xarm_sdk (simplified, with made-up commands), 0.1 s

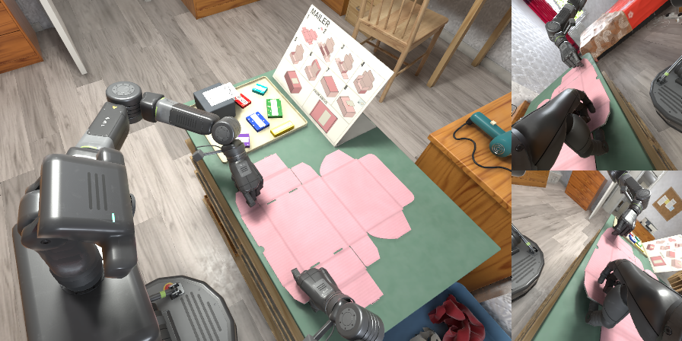R 444 -157 11, 0 12 -99, -2 99 12, 20, tips 16 22 107, 17 71 108, 6 43 74, -9 40 66, -21 39 60. L 440 159 19, 0 -12 -99, -1 99 -12, 20, tips 17 -22 106, 17 -71 107, 6 -44 74, -10 -40 66, -21 -39 60. Base. Camera 241 -258 876, 27 48 -84, 87 -49 0
right.set_servo_cartesian([444.4, -157.1, 10.7, 172.9, 0.1, -179.1])
right.set_gripper_position(178)
right.move_thumb(16.5, 22.1, 106.8)
right.move_index(16.9, 71.1, 107.9)
right.move_middle(5.9, 43.4, 74.4)
right.move_ring(-9.5, 40.4, 66.2)
right.move_little(-20.9, 39.1, 59.8)
left.set_servo_cartesian([440.0, 159.2, 19.2, -173.3, 0.0, -179.3])
left.set_gripper_position(181)
left.move_thumb(17.2, -21.9, 106.1)
left.move_index(16.9, -71.1, 107.4)
left.move_middle(6.1, -43.6, 74.3)
left.move_ring(-9.8, -40.2, 65.8)
left.move_little(-21.3, -39.1, 59.5)
base.move(0.0, 0.0, 0.0)

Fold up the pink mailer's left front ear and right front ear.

right.set_servo_cartesian([443.9, -147.3, 31.7, 172.9, 0.1, -179.1])
right.set_gripper_position(174)
right.move_thumb(16.5, 23.0, 106.6)
right.move_index(16.6, 71.2, 107.5)
right.move_middle(5.9, 43.4, 73.7)
right.move_ring(-9.5, 40.5, 66.5)
right.move_little(-20.6, 39.1, 59.9)
left.set_servo_cartesian([438.7, 151.3, 33.2, -173.4, 0.0, -179.3])
left.set_gripper_position(182)
left.move_index(16.9, -71.2, 107.5)
left.move_middle(6.1, -43.7, 74.2)
left.move_ring(-9.9, -41.0, 65.8)
left.move_little(-20.5, -39.1, 59.4)
base.move(-0.1, 0.0, 0.0)
